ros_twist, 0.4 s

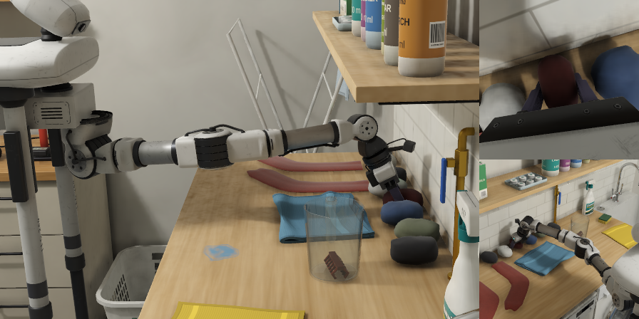R 1037 -55 19, 46 -2 -89, -5 -100 -1, 55. Camera 747 -1778 628, -6 96 -27, 100 6 -4

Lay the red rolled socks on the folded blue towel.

twist: {linear: {x: -0.085, y: -0.015, z: 0.123}, angular: {x: 0.00, y: 0.00, z: 0.00}}
gripper: {position: 0.053}
